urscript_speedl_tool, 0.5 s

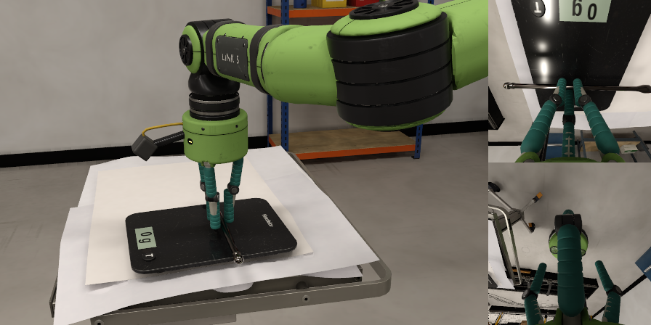R 332 155 1252, 0 100 0, 58 0 81, 102. L -43 312 668, -1 100 5, -69 -4 72, 14. Camera 1150, -1 33 94, 100 2 0

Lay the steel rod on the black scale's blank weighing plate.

speedl(in_tool([0.000, 0.000, 0.000, 0.00, 0.00, 0.00]), a=5) # right
rq_move(0) # right
speedl(in_tool([0.000, -0.001, 0.021, -0.02, -0.01, 0.02]), a=5) # left
rq_move(237) # left
